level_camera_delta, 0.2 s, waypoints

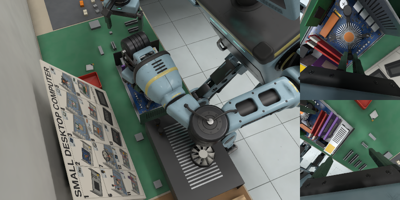R -108 685 721, 0 100 0, -96 0 26, 110. L -55 785 529, 0 100 0, -63 0 -78, 17. Base. Camera 1641, -2 86 51, 100 2 0

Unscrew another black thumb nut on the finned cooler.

R500500500 L499500501500440500494
